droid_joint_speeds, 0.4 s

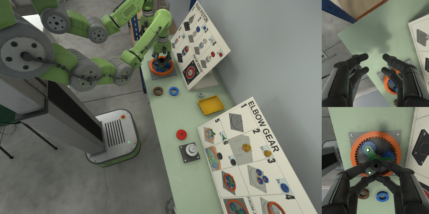R joints -33 28 8 75 124 142 162, 506 79 75, 0 0 -100, 100 -9 0, 22, tips 18 -18 147, 18 21 147, -18 7 143, -18 -6 143. L joints 10 -5 45 76 112 157 -112, 488 272 96, 0 0 -100, 82 -57 0, 32, tips 18 24 147, 18 -24 147, -18 -24 147, -18 23 147. Torso joints 754. Base. Camera 288 -534 727, 16 44 -88, 95 -32 1

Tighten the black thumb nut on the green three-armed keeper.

[0.01, -0.01, 0.00, 0.01, 0.01, 0.01, 0.02, 0.94, 0.000, -0.003, 0.001, 0.001, 0.005, 0.003, 0.000, 0.003, 0.000, 0.000, -0.003, 0.000, 0.00, 0.00, 0.00, 0.00, 0.00, 0.00, 0.00, 0.75, 0.000, 0.000, 0.000, 0.000, 0.000, 0.000, 0.000, 0.000, 0.000, 0.000, 0.000, 0.000, 0.000, 0.000, 0.000, 0.000]
